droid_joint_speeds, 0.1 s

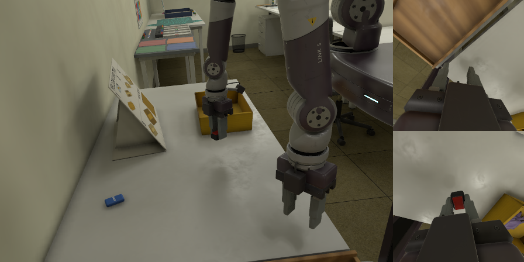R joints 13 53 16 101 1 10 -48, 423 -274 86, 0 0 -100, 55 -84 0, 29. L joints -4 44 14 130 1 -8 41, 320 170 119, 0 0 -100, 61 -79 0, 46. Torso joints 786. Base. Camera 531 629 556, -4 -89 -45, -99 8 -8

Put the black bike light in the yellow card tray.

[0.37, -0.18, -0.04, 0.09, -0.19, 0.16, 0.04, 0.73, 0.00, 0.00, 0.00, 0.00, 0.00, 0.00, 0.00, 0.52, 0.000, 0.000, 0.000, 0.00]
